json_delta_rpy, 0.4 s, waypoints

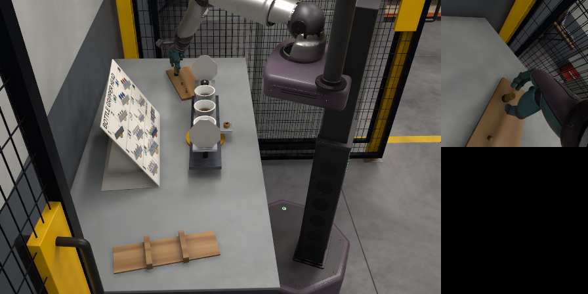R 672 -300 55, 0 0 -100, 66 -75 0, 43, tips 15 18 124, 23 76 125, 6 76 125, -10 40 66, -21 39 60. Base. Camera -146 1282 1033, 27 -72 -63, -93 -36 0

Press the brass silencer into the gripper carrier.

{"arm": {"position": {"x": -0.6, "y": 1.0, "z": -6.9}, "rotation": {"roll": 0.0, "pitch": -0.1, "yaw": 0.0}, "thumb": {"thumb_x": 0.1, "thumb_y": -0.3, "thumb_z": 0.0}, "index": {"index_x": 0.0, "index_y": 0.1, "index_z": 0.0}, "middle": {"middle_x": 0.0, "middle_y": 0.2, "middle_z": 0.0}, "ring": {"ring_x": 0.0, "ring_y": 0.0, "ring_z": 0.1}, "little": {"little_x": 0.1, "little_y": 0.0, "little_z": 0.1}}, "base": {"forward": -0.1, "left": -0.1, "turn_left": 0.0}}
